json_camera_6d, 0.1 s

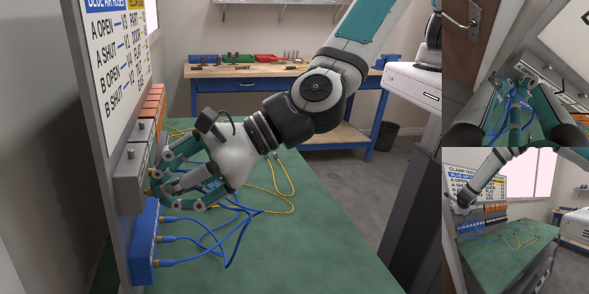R -85 60 424, -86 48 14, 5 -19 98, 8, tips 0 -11 146, 10 -3 146, 5 8 146, -9 12 146, -15 -5 146. Base. Camera 520, 1 -90 -45
{"arm": {"position": [-0.085, 0.060, 0.424], "rotation": [-0.500, -0.854, -0.140, 0.050, -0.190, 0.981], "gripper": 0.008, "thumb": [0.000, -0.011, 0.146], "index": [0.010, -0.003, 0.146], "middle": [0.005, 0.008, 0.146], "ring": [-0.009, 0.012, 0.146], "little": [-0.015, -0.005, 0.146]}, "base": [0.000, 0.000, 0.000]}

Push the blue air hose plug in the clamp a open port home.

{"arm": {"position": [-0.091, 0.062, 0.426], "rotation": [-0.503, -0.853, -0.140, 0.051, -0.191, 0.980], "gripper": 0.025, "thumb": [0.000, 0.014, 0.126], "index": [-0.024, 0.008, 0.116], "middle": [-0.015, -0.021, 0.115], "ring": [0.013, -0.018, 0.116], "little": [0.018, 0.006, 0.119]}, "base": [0.000, 0.000, 0.000]}
